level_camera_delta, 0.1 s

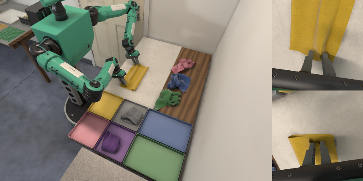R -98 982 840, 38 91 -17, -82 42 38, 13. L 8 981 1070, 38 91 -18, -82 42 38, 22. Base. Camera 1013, 0 79 61, 100 0 0

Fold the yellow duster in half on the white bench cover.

R495499501500500499508 L495499502500500500507 B500500500
